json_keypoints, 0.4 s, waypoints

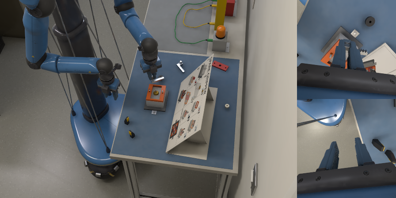R 253 -115 114, 0 0 -100, 94 34 0, 38. L 333 97 118, 0 0 -100, 48 88 0, 11. Base. Camera 1196 -787 1682, -41 40 -82, 75 65 -6
{"right": {"points": [252.9, -114.7, 233.8, 225.6, -125.0, 113.8, 280.5, -104.9, 113.9]}, "left": {"points": [332.6, 96.5, 237.9, 340.1, 110.8, 117.9, 325.1, 83.2, 117.8]}, "base": [0.0, 0.0, 0.000]}

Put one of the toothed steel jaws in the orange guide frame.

{"right": {"points": [252.6, -114.8, 233.8, 225.3, -125.2, 113.8, 280.2, -105.1, 113.8]}, "left": {"points": [366.5, 65.6, 251.4, 367.2, 76.3, 131.4, 367.0, 56.0, 131.3]}}
